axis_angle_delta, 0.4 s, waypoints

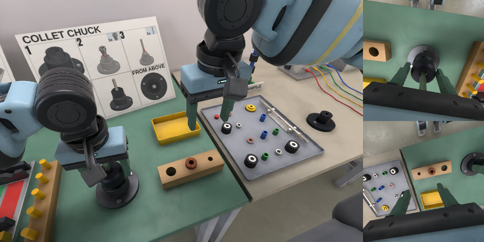R 447 -172 976, 0 0 -100, 0 100 0, 66. L 456 56 873, 0 0 -100, 11 99 0, 64. Base. Camera 217 -28 1231, 67 -24 -70, -34 -94 0

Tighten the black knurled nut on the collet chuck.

right position: 0.0 0.0 0.0; rotation: -0.55 0.47 -0.69 0.1
left position: 0.0 0.0 0.0; rotation: 0.00 0.00 1.00 36.3; gripper: 2.6
base: 0.0 0.0 0.0
